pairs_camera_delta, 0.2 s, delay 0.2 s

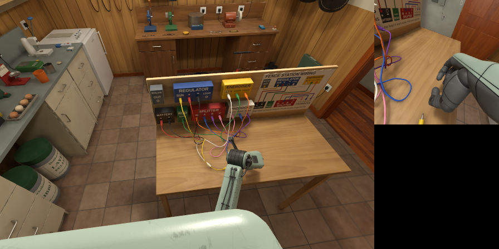R 306 190 877, -4 37 93, 99 -9 8, 12, tips 22 34 129, 23 78 130, 8 52 90, -14 48 80. Base. Head 83 48. Camera 847, 0 -67 -74

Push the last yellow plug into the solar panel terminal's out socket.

position x=-3 y=+0 z=-2 rotation rx=+0.0 ry=+0.3 rz=-0.2 grip=+1 thumb thumb_x=+0 thumb_y=+0 thumb_z=+0 index index_x=+0 index_y=+0 index_z=+0 middle middle_x=+0 middle_y=+0 middle_z=+0 ring ring_x=+0 ring_y=+1 ring_z=+0 | base forward=-84 left=+0 turn_left=+0.0
